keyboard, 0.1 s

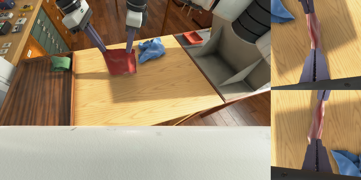R -31 319 405, -19 98 1, 4 0 100, 3. L -153 319 410, 34 94 -2, -5 0 -100, 3. Base. Head 0 60. Camera 508, 0 87 50, 100 0 0

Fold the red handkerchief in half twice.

R> x3 L> x3
